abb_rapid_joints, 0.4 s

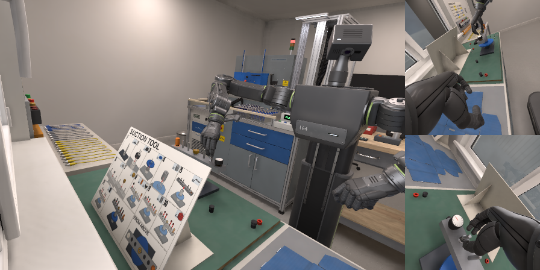R joints 113 67 -122 118 73 -43 31, 501 -238 993, 0 -1 -100, 89 46 0, 19, tips 12 23 104, 20 55 105, 5 55 105, -8 34 55, -18 33 50. L joints 67 71 -72 113 107 -57 -17, 440 210 982, -21 -15 -96, -57 82 0, 17, tips 14 -19 90, 14 -60 92, 5 -37 62, -8 -34 55, -18 -33 50. Torso joints 739. Base. Camera 1056 289 1273, -66 -70 -27, -74 67 8
T_ROB_R: MoveAbsJ [112.9,67.0,-122.4,118.1,73.3,-42.8,30.8], vmax, fine, tool0;
T_ROB_R: g_MoveTo 19.1;
T_ROB_R: Set_thumb [12.3,23.5,104.3];
T_ROB_R: Set_index [20.1,55.0,105.3];
T_ROB_R: Set_middle [5.0,55.3,105.4];
T_ROB_R: Set_ring [-7.9,33.6,55.0];
T_ROB_R: Set_little [-18.1,32.8,50.1];
T_ROB_L: MoveAbsJ [66.9,71.0,-71.9,112.7,106.6,-57.0,-17.0], vmax, fine, tool0;
T_ROB_L: g_MoveTo 16.8;
T_ROB_L: Set_thumb [14.1,-19.0,90.5];
T_ROB_L: Set_index [13.9,-60.1,91.6];
T_ROB_L: Set_middle [5.4,-36.6,61.9];
T_ROB_L: Set_ring [-8.3,-33.7,55.1];
T_ROB_L: Set_little [-17.6,-33.0,50.1];
Set_torso [739.1];
Set_base [0.0,0.0,0.0];

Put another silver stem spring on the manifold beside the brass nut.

T_ROB_R: MoveAbsJ [110.8,58.4,-119.1,103.8,98.2,-39.9,-1.9], vmax, fine, tool0;
T_ROB_R: g_MoveTo 19.3;
T_ROB_R: Set_thumb [12.1,23.5,104.4];
T_ROB_R: Set_index [19.6,54.6,105.3];
T_ROB_R: Set_middle [5.0,54.6,105.6];
T_ROB_R: Set_ring [-8.0,33.6,55.0];
T_ROB_R: Set_little [-17.2,32.9,50.0];
T_ROB_L: MoveAbsJ [66.9,70.9,-71.9,112.6,106.6,-57.0,-17.0], vmax, fine, tool0;
T_ROB_L: g_MoveTo 17.3;
T_ROB_L: Set_thumb [13.3,-18.5,90.5];
T_ROB_L: Set_middle [5.4,-36.7,61.5];
T_ROB_L: Set_ring [-8.4,-33.8,55.0];
T_ROB_L: Set_little [-17.8,-33.0,49.7];
Set_base [0.0,-0.1,0.0];
